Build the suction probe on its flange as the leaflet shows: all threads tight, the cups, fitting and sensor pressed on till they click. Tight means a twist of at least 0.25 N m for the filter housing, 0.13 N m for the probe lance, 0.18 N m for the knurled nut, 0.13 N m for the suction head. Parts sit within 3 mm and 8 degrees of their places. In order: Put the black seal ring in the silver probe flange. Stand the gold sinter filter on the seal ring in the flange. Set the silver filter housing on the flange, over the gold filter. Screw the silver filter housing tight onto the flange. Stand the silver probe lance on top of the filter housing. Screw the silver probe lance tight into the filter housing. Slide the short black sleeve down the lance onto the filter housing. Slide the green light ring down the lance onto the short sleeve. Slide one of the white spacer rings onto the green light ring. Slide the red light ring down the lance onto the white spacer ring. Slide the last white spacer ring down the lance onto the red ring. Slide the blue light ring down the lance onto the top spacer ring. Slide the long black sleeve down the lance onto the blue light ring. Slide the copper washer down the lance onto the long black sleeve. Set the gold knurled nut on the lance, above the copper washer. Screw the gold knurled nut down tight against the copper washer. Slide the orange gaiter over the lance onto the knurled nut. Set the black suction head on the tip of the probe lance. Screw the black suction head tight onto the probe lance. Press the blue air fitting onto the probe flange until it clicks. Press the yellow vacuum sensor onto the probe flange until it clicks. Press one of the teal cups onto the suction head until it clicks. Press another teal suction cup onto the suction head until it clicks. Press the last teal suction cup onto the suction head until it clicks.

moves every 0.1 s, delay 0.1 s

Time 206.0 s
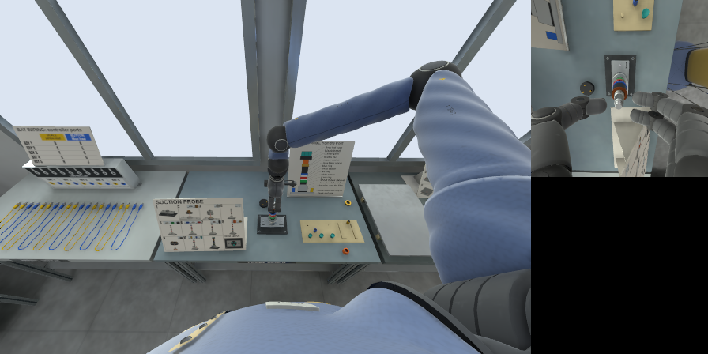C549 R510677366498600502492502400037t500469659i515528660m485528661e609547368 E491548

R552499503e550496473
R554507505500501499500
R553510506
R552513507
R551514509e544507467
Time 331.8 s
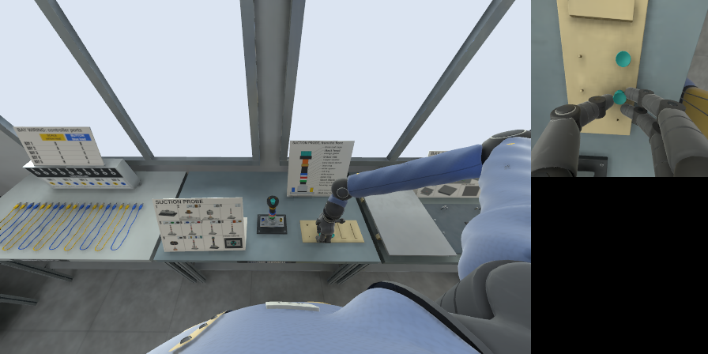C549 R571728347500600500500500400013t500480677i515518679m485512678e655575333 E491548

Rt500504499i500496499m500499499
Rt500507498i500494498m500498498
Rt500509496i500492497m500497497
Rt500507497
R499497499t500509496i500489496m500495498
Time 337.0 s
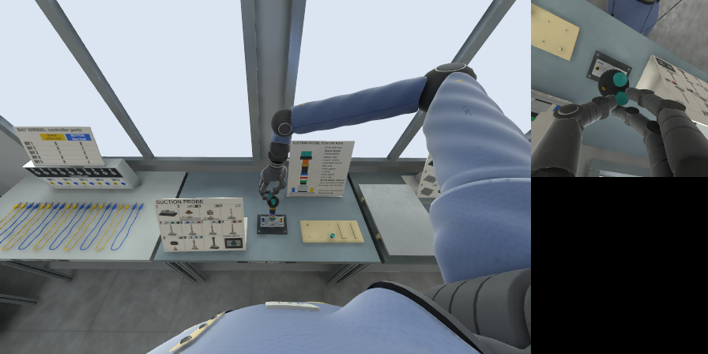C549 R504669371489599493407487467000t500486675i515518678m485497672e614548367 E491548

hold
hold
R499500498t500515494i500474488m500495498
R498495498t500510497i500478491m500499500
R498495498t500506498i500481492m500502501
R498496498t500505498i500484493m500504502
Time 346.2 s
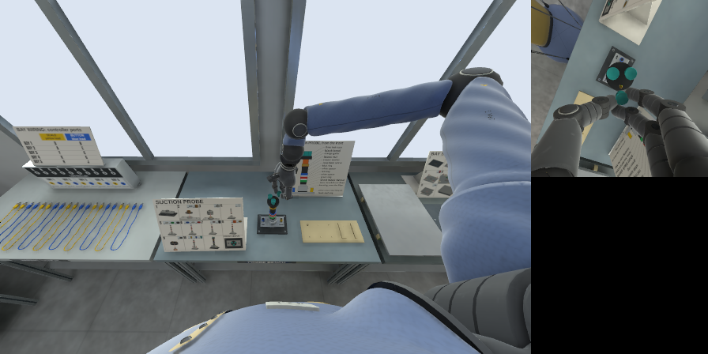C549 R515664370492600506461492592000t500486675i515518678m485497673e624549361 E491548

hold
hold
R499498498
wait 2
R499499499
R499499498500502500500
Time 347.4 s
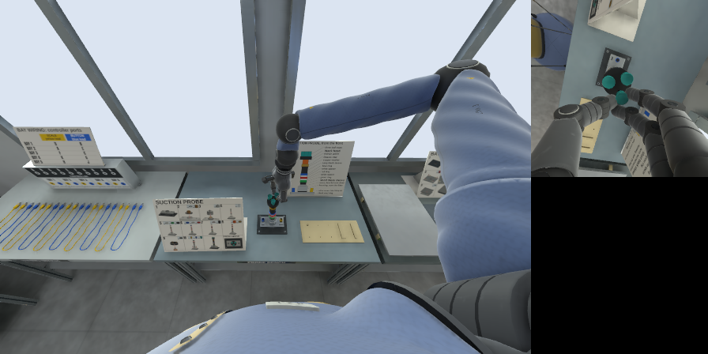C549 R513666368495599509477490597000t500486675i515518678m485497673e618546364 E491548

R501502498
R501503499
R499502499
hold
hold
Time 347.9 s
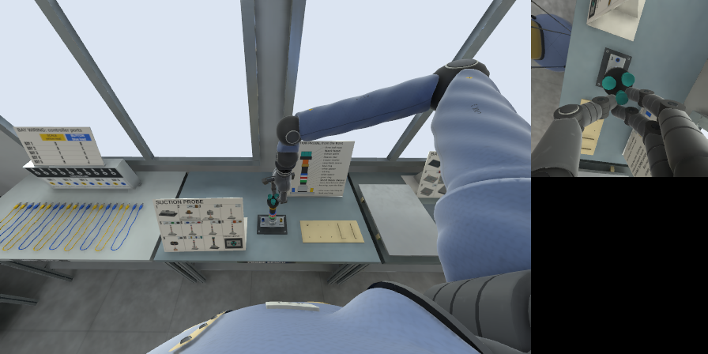C549 R513667368495599509478490597000t500486675i515518678m485497673e617546364 E491548

hold
hold
R499502499
R499504499
R499506498
R499507498
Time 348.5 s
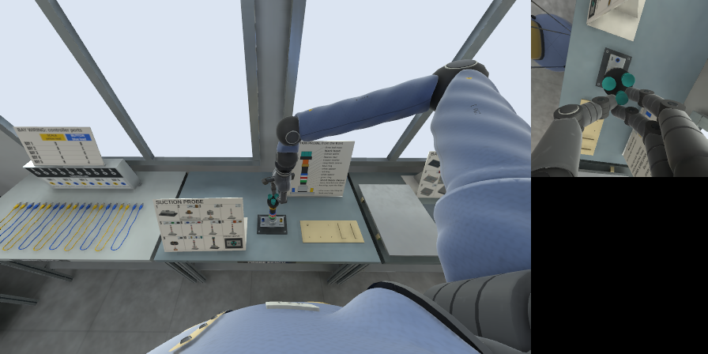C549 R513668368495599509478490597000t500486675i515518678m485497673e617546365 E491548

R499508499
R499508499t500519491i500470486
hold
R499505498t500523488i500476491
hold
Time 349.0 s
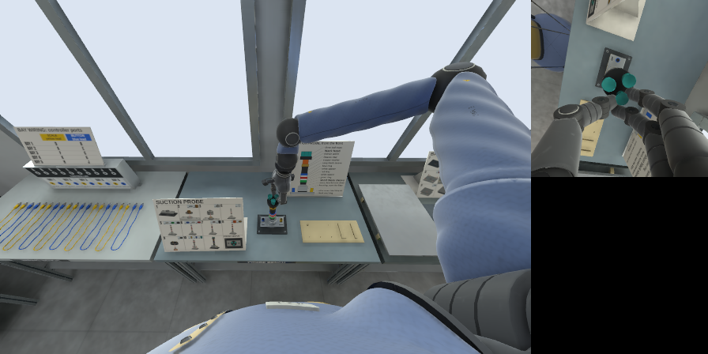C549 R513669369495599509478490597000t500486675i515518678m485497673e617547365 E491548

hold
hold
R499500499t500517492i500479492m500497498
R499495500t500512495i500483494m500501500
R498495500t500509496i500485495m500503501
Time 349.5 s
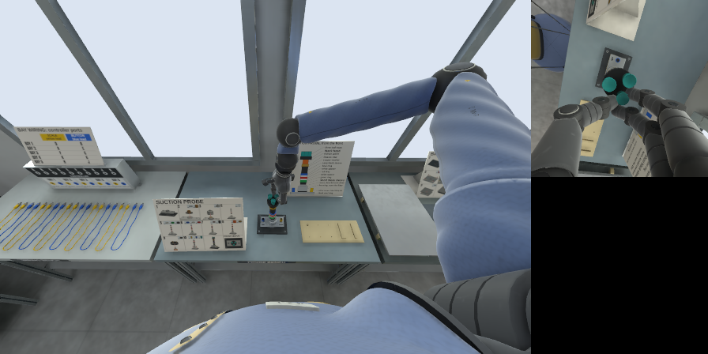C549 R513669369495599509478490597000t500487675i515519678m485497673e618547365 E491548

R498496500t500508497i500487496m500504502
Rt500506498i500488496m500504502
Rt500506498m500504502
Rt500505498i500490497m500503502
Rm500503501
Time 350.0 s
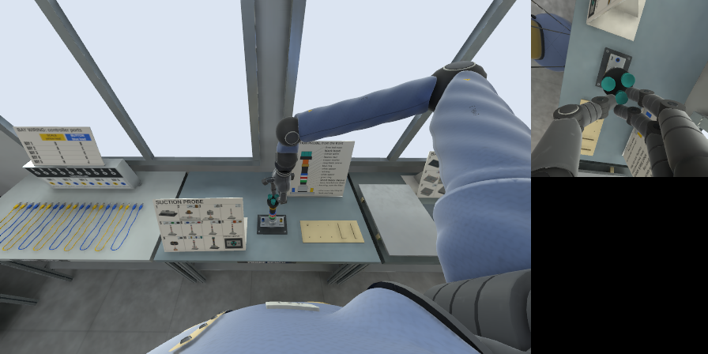C549 R513669369495599509478490597003t500485676i515519679m485502675e617547365 E491548

Rt500505498i500491497m500502501
Rt500505498
Rt500504499i500494498
R499498499t500501500i500498500
R499499499t500499500i500501500
Rt500498500i500502500m500502500
Rt500497500i500504500m500504500
R499498499t500496500i500505500m500505500
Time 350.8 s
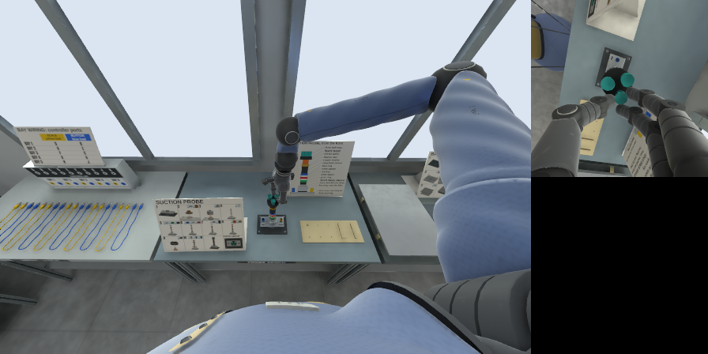C549 R513669369495599509478490597008t500482677i515520680m485505676e617547365 E491548

R499495498t500491500i500506499m500515501
R499488498t500493500i500502499m500515502
R499479498t500499500i500498499m500511502e504486497
R501470499t500494500i500505499m500513501e506479495
R504463500t500486500i500514499m500518500
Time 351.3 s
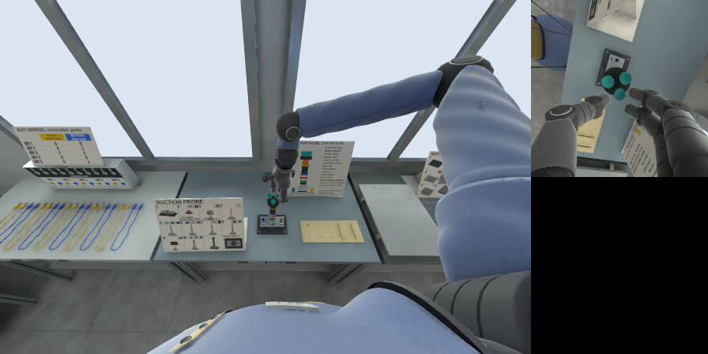C549 R513662369495599509478490597025t500475677i515524679m485521678e618544364 E491548

R509459501t500483500i500517500m500519500
R513458502e517475486
R516464503i500506500e516465484
R517472503e517467483
R515479503e518480484
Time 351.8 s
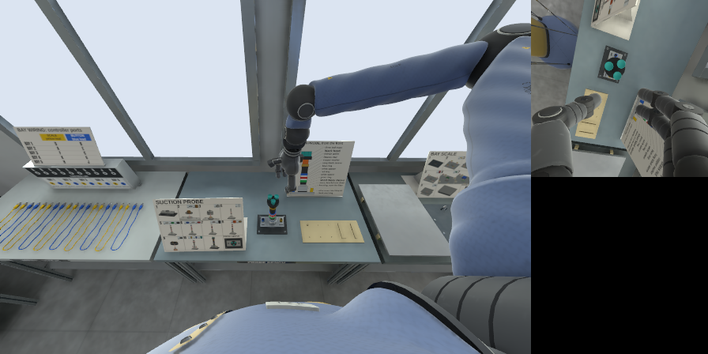C549 R519643370495599510478490597060t500458677i515540678m485540678e624529358 E491548

R511485502
R506492501
R501496499500500499500
hold
hold
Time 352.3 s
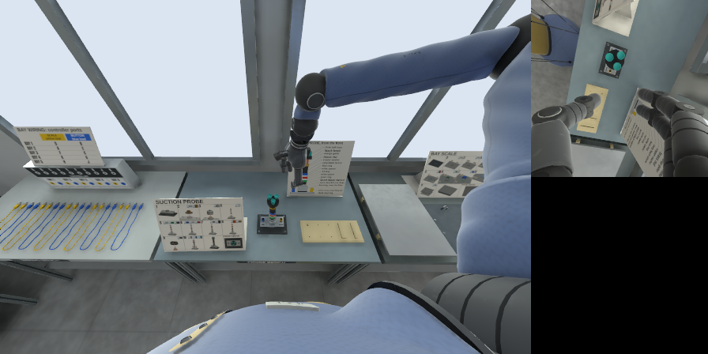C549 R524638371495599509478490597061t500458677i515541678m485541678e629522354 E491548

hold
hold
hold
hold
R499499499
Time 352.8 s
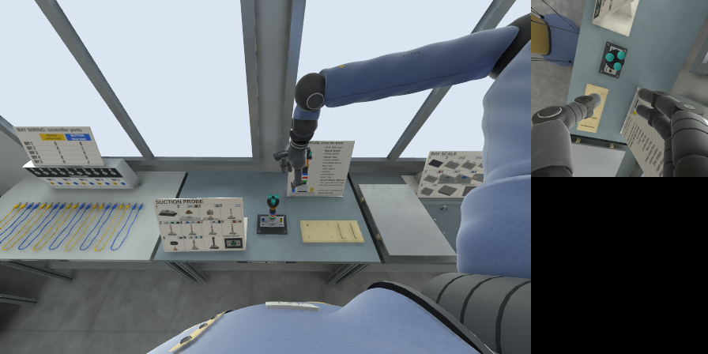C549 R524638371496599509478490597061t500458677i515541678m485541678e629522354 E491548

hold
hold
hold
hold
hold
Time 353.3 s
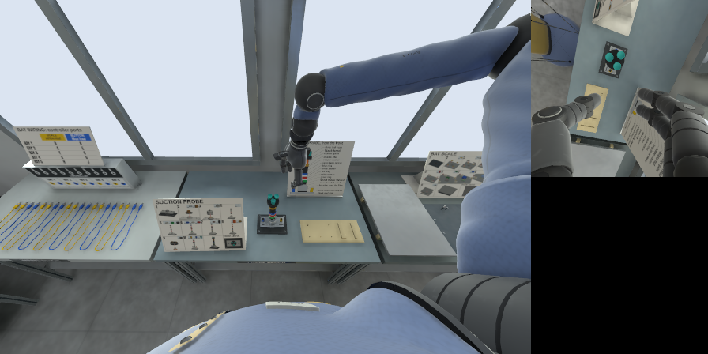C549 R524638371496599509478490597061t500458677i515541678m485541678e629522354 E491548

done
